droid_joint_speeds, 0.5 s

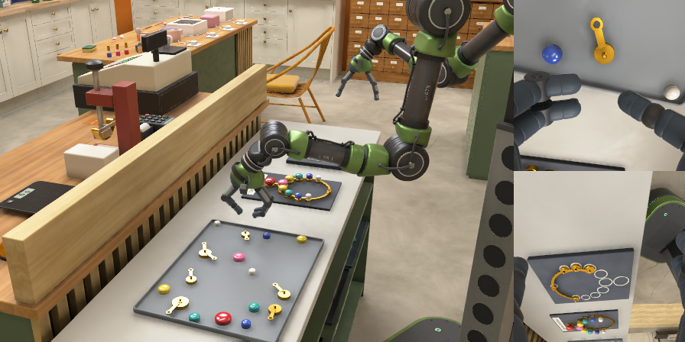R joints 9 37 69 36 -83 146, 700 -230 993, -14 22 -97, -84 -54 0, 126, tips 0 -75 146, 12 74 147, -12 74 147. L joints 55 0 106 11 -67 164, 353 572 882, 0 -1 -100, 77 64 0, 29, tips 0 24 129, 12 -22 130, -12 -22 130. Torso joints 683. Base. Camera -712 1380 1608, 72 -57 -41, -62 -79 0

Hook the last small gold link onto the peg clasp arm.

[0.00, 0.00, 0.00, 0.00, 0.00, 0.00, 0.00, 0.000, 0.000, 0.000, 0.000, 0.000, 0.000, 0.000, 0.000, 0.000, 0.04, -0.01, -0.16, -0.01, 0.18, 0.00, 0.77, 0.000, 0.000, 0.000, 0.000, 0.000, 0.000, 0.000, 0.000, 0.000, 0.000, 0.000, 0.000, 0.000]
